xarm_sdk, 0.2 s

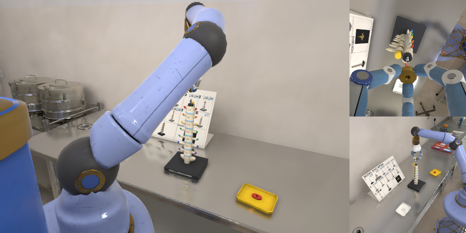R 525 -178 350, 0 0 -100, -87 50 0, 23, tips 0 -19 146, 17 10 146, -17 10 146. Base. Camera -270 -190 525, 93 8 -35, 10 -99 4
arm.set_servo_cartesian([525.0, -178.2, 350.2, 179.8, 0.1, -119.8])
arm.set_gripper_position(135)
arm.move_thumb(0.0, -19.0, 146.1)
arm.move_index(16.9, 9.7, 145.7)
arm.move_middle(-16.7, 9.9, 146.3)
base.move(0.0, 0.0, 0.0)

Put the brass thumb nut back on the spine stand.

arm.set_servo_cartesian([524.8, -179.6, 339.0, 180.0, 0.0, -119.8])
arm.set_gripper_position(44)
arm.move_thumb(0.0, -9.8, 142.0)
arm.move_index(7.7, 3.5, 140.7)
arm.move_middle(-5.5, 3.8, 140.9)
